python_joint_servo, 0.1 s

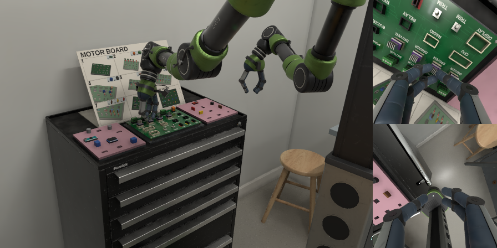R joints 35 10 97 41 -105 99, 482 -419 88, 0 0 -100, -54 -84 0, 26, tips 0 -22 145, 12 21 147, -12 21 147. L joints -22 39 47 -27 -106 -52, 636 40 48, 7 -9 -99, -32 94 -11, 0, tips 0 10 145, 12 -13 147, -12 -2 144. Torso joints 827. Base. Camera -286 844 593, 61 -67 -43, -73 -68 3
right.servo_j([0.617, 0.182, 1.693, 0.724, -1.832, 1.732])
right.gripper.move(0.026)
right.move_thumb(0.000, -0.022, 0.145)
right.move_index(0.012, 0.021, 0.147)
right.move_middle(-0.012, 0.021, 0.147)
left.servo_j([-0.381, 0.680, 0.819, -0.472, -1.854, -0.900])
left.gripper.move(0.000)
left.move_thumb(0.000, 0.010, 0.145)
left.move_index(0.012, -0.013, 0.147)
left.move_middle(-0.012, -0.002, 0.144)
torso.move(0.827)
base.move(0.000, 0.000, 0.000)

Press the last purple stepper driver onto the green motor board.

right.move_index(0.012, 0.022, 0.147)
right.move_middle(-0.012, 0.020, 0.147)
left.servo_j([-0.381, 0.680, 0.815, -0.471, -1.849, -0.897])
left.move_thumb(0.000, 0.002, 0.142)
left.move_index(0.012, 0.000, 0.141)
left.move_middle(-0.012, -0.001, 0.143)
